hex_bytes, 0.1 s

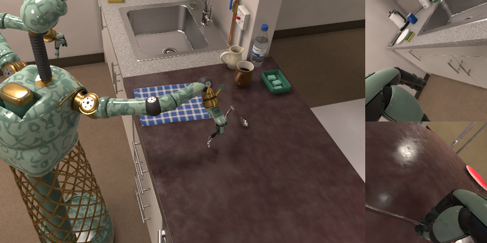R 205 1114 1034, 8 100 4, 46 0 -89, 0, tips 8 38 103, 15 37 103, 4 45 105. L -489 1067 1445, 0 100 0, -15 0 -99, 81, tips 13 10 103, 18 -89 104, 3 -89 105. Camera 1173, 4 72 69, 100 -5 0

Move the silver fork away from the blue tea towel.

800800800800800800FFF800800800800800800800800800800800800800800800000800800800800800800800800800
